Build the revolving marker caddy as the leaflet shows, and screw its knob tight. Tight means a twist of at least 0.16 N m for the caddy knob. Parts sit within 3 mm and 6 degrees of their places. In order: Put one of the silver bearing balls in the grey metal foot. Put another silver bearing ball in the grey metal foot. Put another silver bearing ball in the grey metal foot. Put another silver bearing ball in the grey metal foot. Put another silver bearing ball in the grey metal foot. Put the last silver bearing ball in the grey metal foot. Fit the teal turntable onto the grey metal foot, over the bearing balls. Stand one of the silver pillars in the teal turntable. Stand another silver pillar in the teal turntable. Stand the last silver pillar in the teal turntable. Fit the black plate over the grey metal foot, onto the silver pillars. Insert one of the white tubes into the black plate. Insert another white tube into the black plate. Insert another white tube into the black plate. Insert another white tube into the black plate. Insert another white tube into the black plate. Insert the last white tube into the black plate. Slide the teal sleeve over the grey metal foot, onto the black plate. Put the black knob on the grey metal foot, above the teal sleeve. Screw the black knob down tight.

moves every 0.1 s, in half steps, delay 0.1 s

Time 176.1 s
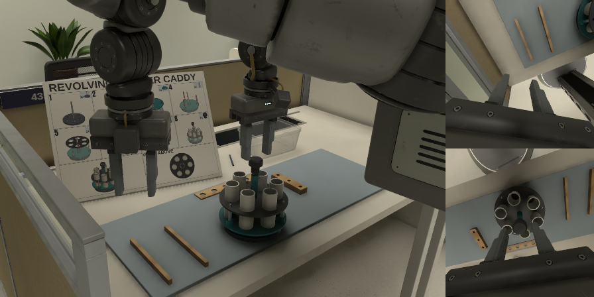C523 R520586442500600500419500442044e558491481 L468581392500600500600500501040e446487341

R503522501
R502512499
hold
hold
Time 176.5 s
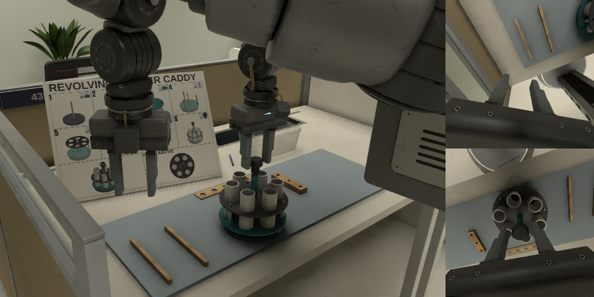C523 R520590442500600500419500442044e558494481 L468581392500600500600500501040e446487341

R500500500500500500480
hold
hold
hold
hold
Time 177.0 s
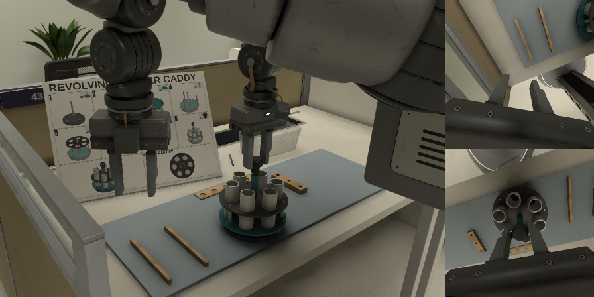C523 R520591442500600500419500442028e558494481 L468581392500600500600500501040e446487341

R501500502500500500493
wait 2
R500500500502544499500
R500500500500590500500e501516504
R500500500500614500500e501510502
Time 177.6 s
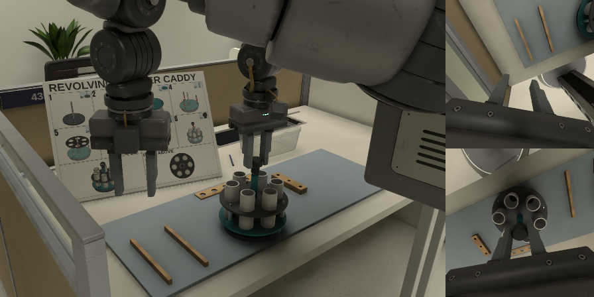C523 R520591442500600500405500469028e558496482 L468581392500600500600500501040e446486341

R500500500500614500500e500498500
R500500500500616500500e502502503
R500500500499614498500e500502500
R500500500500616500500e500498500
